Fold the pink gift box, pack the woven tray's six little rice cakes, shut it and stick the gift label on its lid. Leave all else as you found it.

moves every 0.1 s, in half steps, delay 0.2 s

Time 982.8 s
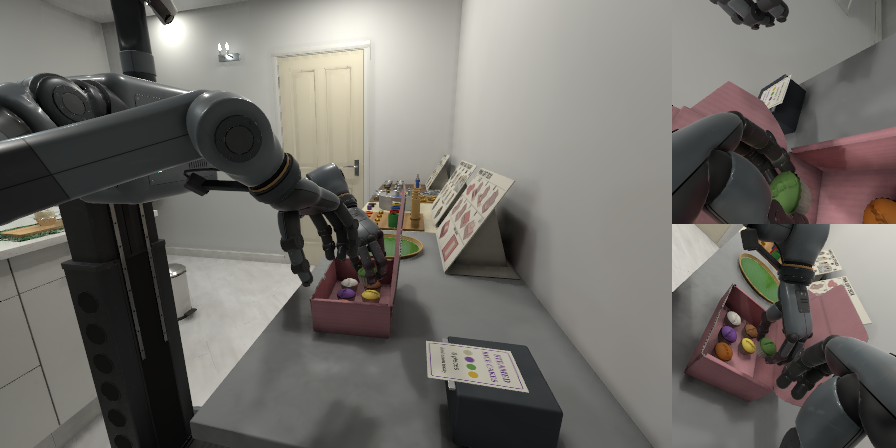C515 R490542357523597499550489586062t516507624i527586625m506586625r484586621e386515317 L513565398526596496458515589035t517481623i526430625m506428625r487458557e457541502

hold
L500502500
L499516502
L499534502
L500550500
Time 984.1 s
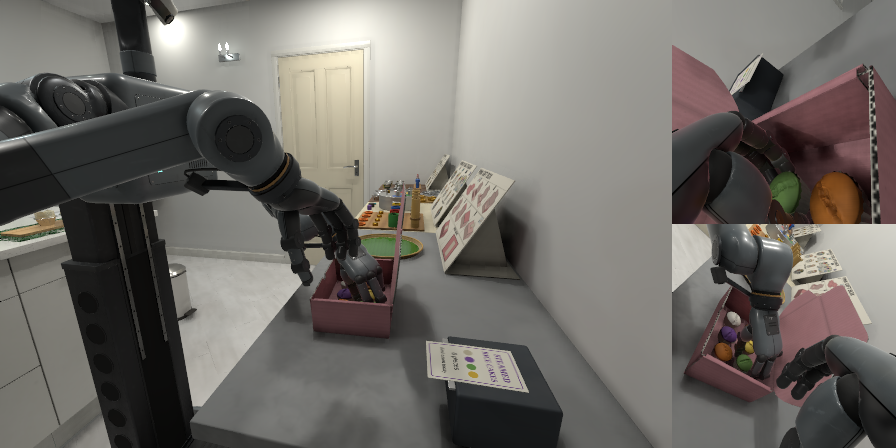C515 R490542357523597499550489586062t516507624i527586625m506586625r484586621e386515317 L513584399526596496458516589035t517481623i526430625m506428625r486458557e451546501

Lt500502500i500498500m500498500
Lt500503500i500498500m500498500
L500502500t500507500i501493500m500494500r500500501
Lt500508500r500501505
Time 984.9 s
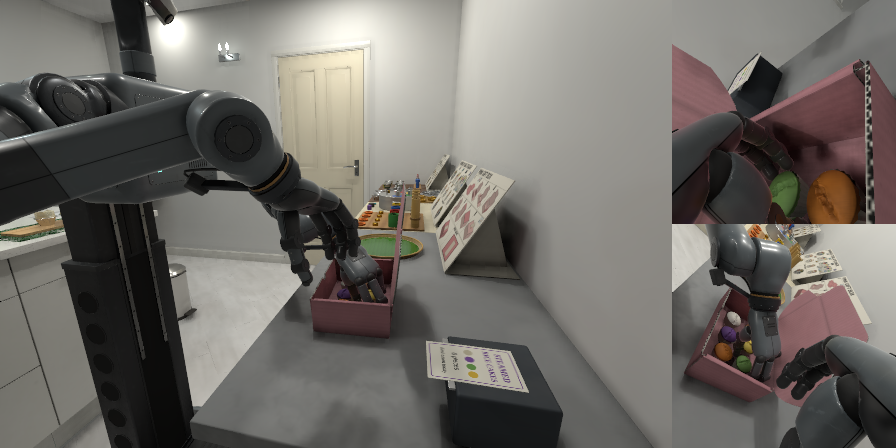C515 R489542357523597499550489586062t516507624i527586625m506586625r484586621e386515317 L513585398526596496458516589049t516486623i526421625m506420625r487459562e451546501

R517490512502482494500 L501454498t500498500
R519490511502480494500r500501500 L501444498t500495500
R521490512501478492500 L499428502e526480505
R522490514503476492500t500499500m500501500 L499416508500502500500t500499500i500498500m500499500
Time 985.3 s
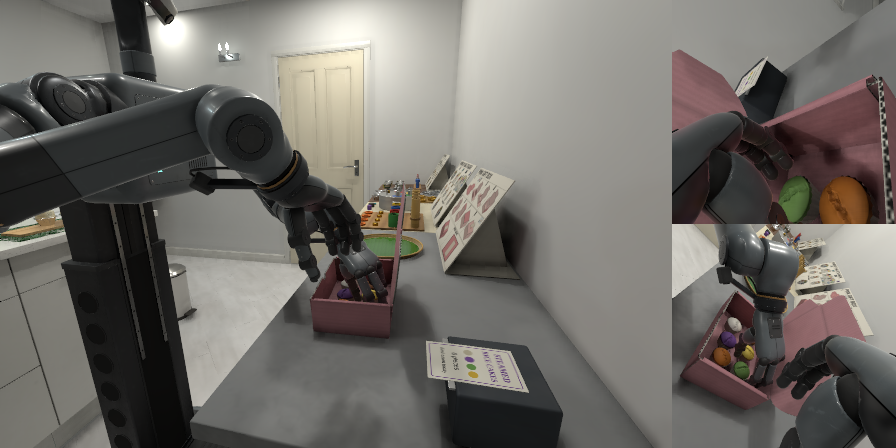C515 R492541359526597502542487590063t516507624i527586625m506586625r484586621e389516317 L513580399526596496458516589054t517491624i527421625m506420625r487460566e452545502

R522490514502476494500 L497416533501512498500
R523488513502476494500i500501500r500501500 L493424561499522497500t500502500i500497500m500497500
R522488514501476492500 L493432585499528496500t500502500
R520488516501476492500m500501500 L491440595499530496500t500502500i500498500
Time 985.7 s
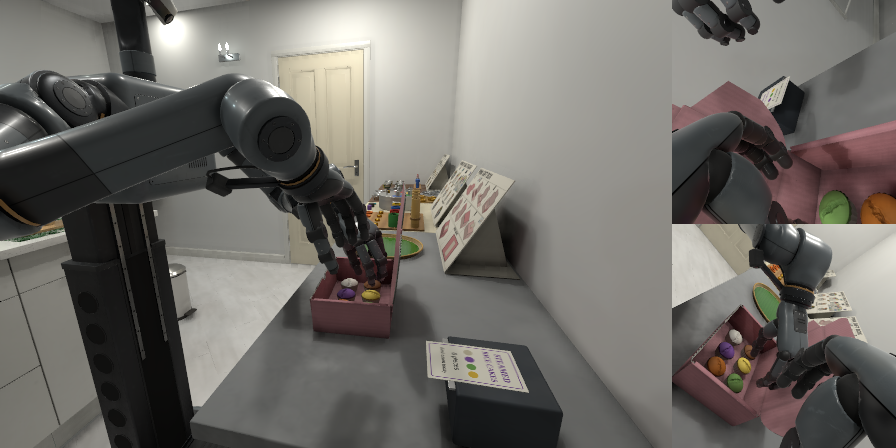C515 R497539361530595508525484595064t516506624i527587625m506587625r484587621e397517319 L512563401527596495461516591052t517488624i527419625m506419625r487460566e457540505

R521490514502476494500 L491442597499532496500t500503500i500497500m500497500
R521490512502476494500t500499500i500501500 L491440590498532495500
R521490512503476492500 L501448573498534495500t500504500i500497500m500497500
R522490510501476492500r500501500 L516458555497534497500
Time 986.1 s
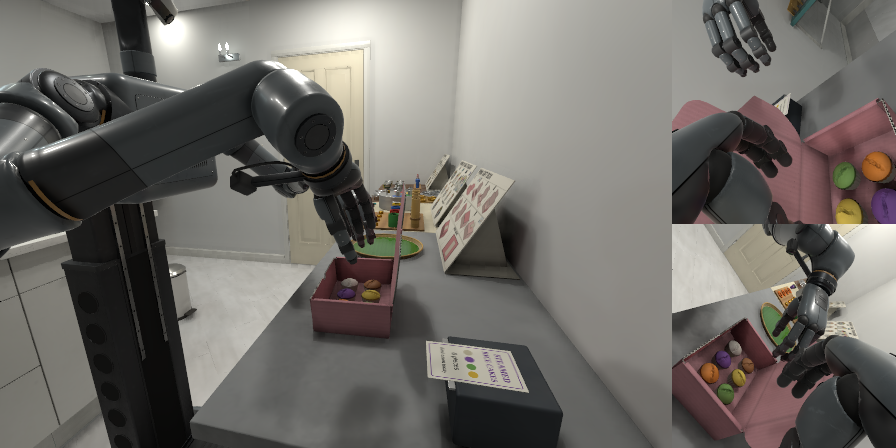C515 R502537365533593515507482598065t516506624i527587625m506588625r484588621e405518321 L511549420529595488482518597057t517490624i527417625m506416625r487460566e457531526

R522490510503476492500 L531466537495534496500t500503500i500497500m500497500
R522490510502478494500t501499500i500501500m500501500 L539474527493536495500t500503500i500497500m500497500
R524490511500478494500 L544476520492536497500
R523490513500476494500r500501500 L545476516492534497500t500503500i500498500m500498500
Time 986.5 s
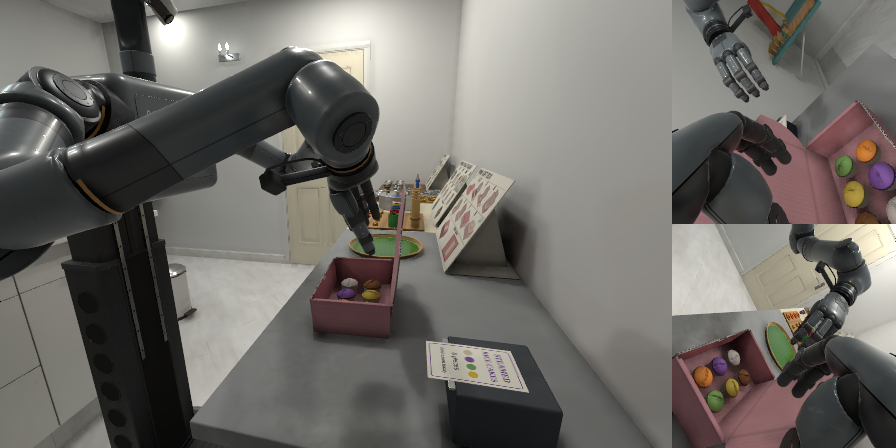C515 R507534367534591522488481597066t516505624i527588625m506588625r484588621e414517324 L513540432529593478507521598064t517493624i527413625m506413625r487460566e456520537

R523490513503476492500t500499500 L543476516491534495500t500502500
R523490513503476492500m500501500 L543476516491534495500t500502500i500498500m500498500
R521490512502476494500 L543476516493534495500i500498500
R521490512500478494500t500499500i500501500 L544478514493534495500t500502500i500497500m500497500
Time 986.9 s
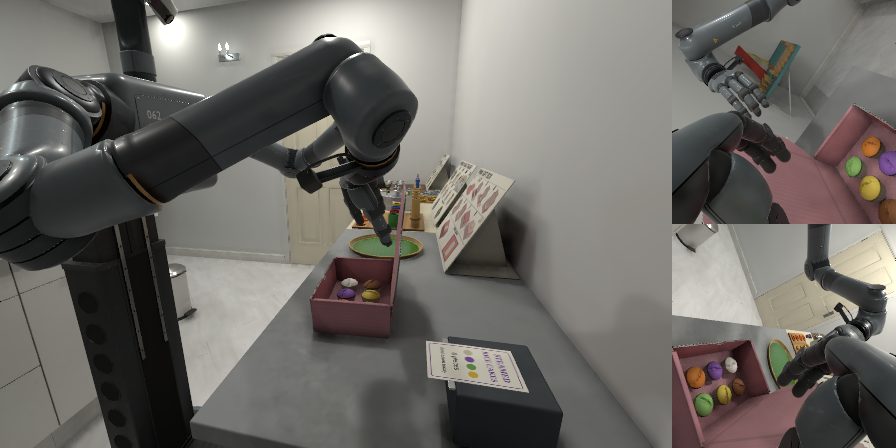C515 R512532370534589529470481593068t517505624i527589625m506589624r484589621e423515328 L523534435524591465533526591069t517497624i527411625m506410625r487460566e462517534

R526496511500480494500 L547480517491534495500i500498500
R528504510501484496500 L545482516493532495500
R524510509501490498500 L540498508497522497500
R517512506 L530512498498510499500
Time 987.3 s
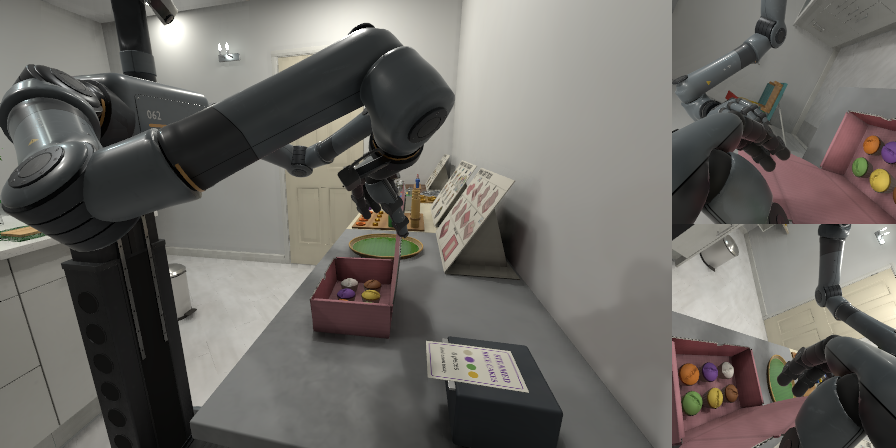C515 R517531372533587536454482587069t517504624i527589625m506590624r484589621e432512333 L532530438517587454556530578074t517498624i528408625m506408625r487460566e470514525

L516512497500502500500
R501500498
R498498499
hold
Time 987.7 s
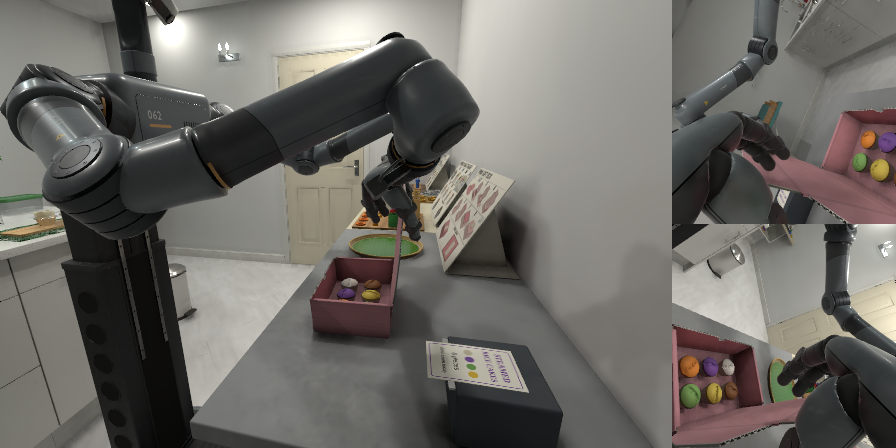C515 R521533374532587538450481584069t517504624i527590625m506590624r484589621e436511337 L539530439513586451564531570075t516499624i528408625m506407625r487460566e474512518

R500502500 L500504500
R500514500 L498516499
R498530499t500501500i500499500 L494530498i500501500m500501500
R494542500m500499500 L494538498t500497500
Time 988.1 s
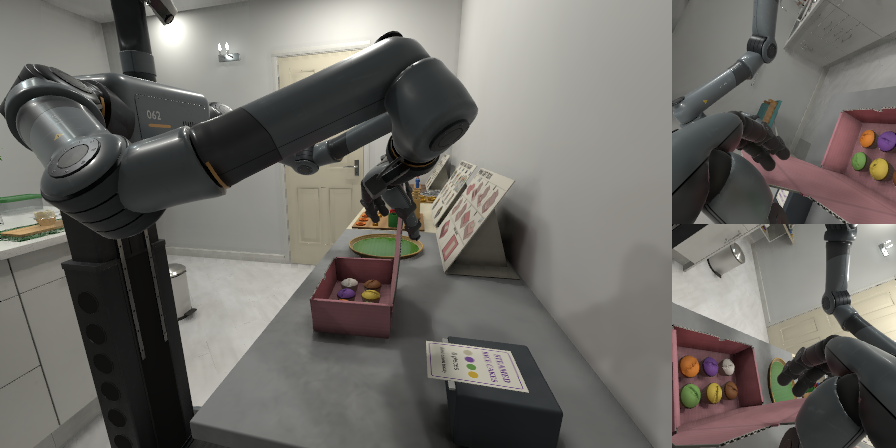C515 R521533374532587538450482584069t517504624i527590625m506590624r484589621e436511337 L538531439514586451564530571075t516499624i528408625m506407625r487460566e474512518

R494546500501502498500t500502500i500498500m500498500r500499500 L494542500t500499500
R495540502501504498500t500504500i500498500 L493540502500496500500t500496500i500502500m500502499
R497530503500506500500t500502500i500498500m500498500 L494532500500494500500t501490500i500505500m500506499r500500497
R497516503500510500500t500504500i500497500r500498500 L496518499500490500500t501482500i499509500m500509499
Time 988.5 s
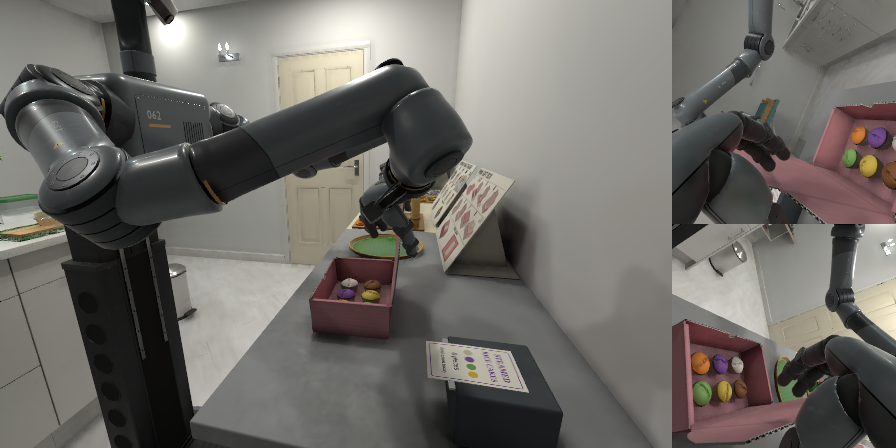C515 R520541373533587538450482585068t517505624i527589625m506589624r484589621e434514337 L538538439514586451564530571073t517497624i528408625m506408625r487460566e473515518

R497508503501512498500t500508500i500495500m500497500r500497500 L496508499498488499500t501484499i499509500m500509499r500500497
R497502503501514498500t500502500i500499500m500499500e478508486 L496504499498486499500t500508500i500497500m500497501r500500503
R496502505500516500500t500499500i500499500m500498500 L496502499500486500500t500513500i500497500m500497501
R494502504500518500500i500501500m500499500r500498500 L496504499500484500500t500516499i500495500m500494501r500500503
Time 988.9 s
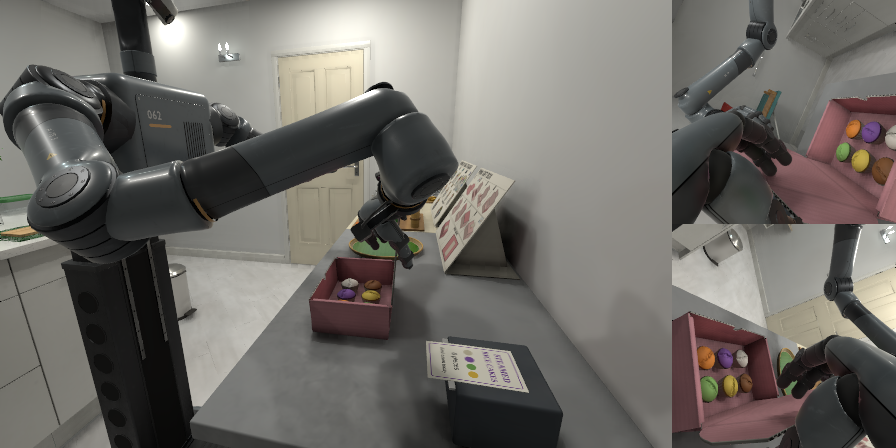C515 R520545374536586536456482588060t517510624i527585625m506587625r484587621e431518336 L537543439517586451559531575049t517483624i527417625m506417624r487460563e470519521

R492502505500522500500t500499500i500499500m500498500r500497500 L496502499500482500500t500509499i500499500m500499500
R492500505499526502500m500499500 L492502499499478502500t500501500
R489500507499526502500m500498500r500500499 L490498498501476503500t500494501i500501500m500503500
R488500509499526502500t501506500i500497500r500499500 L490498498501474503500t501484500i500506500m500507499r500500498e478500532
